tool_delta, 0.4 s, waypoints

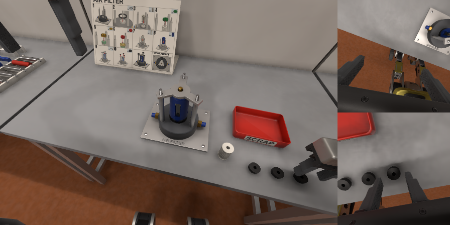R 358 373 114, 0 100 0, 97 0 -22, 44. L -204 107 233, 0 100 0, 100 0 -9, 110. Base. Head 5 50. Camera 421, 0 77 64, 100 0 0

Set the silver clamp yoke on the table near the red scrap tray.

R508475369500499501500 L500500500 B500500500 E500499
